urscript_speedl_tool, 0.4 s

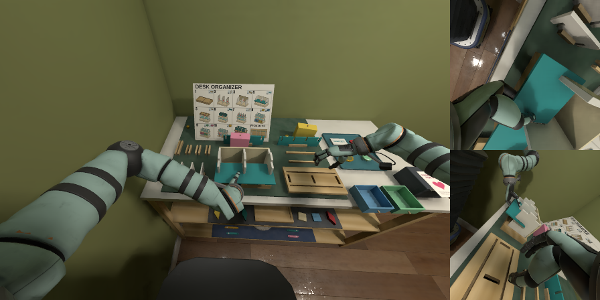R 387 476 356, -15 99 1, -94 -14 30, 40, tips 12 12 104, 18 65 106, 3 66 105. L 52 522 339, 30 8 95, -6 -99 10, 1, tips 13 -31 104, 17 -44 105, 3 -45 105. Base. Camera 1412, 0 74 68, 100 0 0

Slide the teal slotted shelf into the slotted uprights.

speedl(in_tool([0.000, 0.000, 0.000, 0.00, 0.00, 0.00]), a=5) # right
rq_move(127) # right
set_thumb([0.000, 0.000, 0.000]) # right
set_index([0.000, 0.000, 0.000]) # right
set_middle([0.000, 0.000, 0.000]) # right
speedl(in_tool([0.003, 0.002, 0.016, 0.00, 0.00, 0.00]), a=5) # left
rq_move(255) # left
set_thumb([0.000, 0.000, 0.000]) # left
set_index([0.000, 0.000, 0.000]) # left
set_middle([0.000, 0.000, 0.000]) # left
set_base([0.000, 0.000, 0.000])
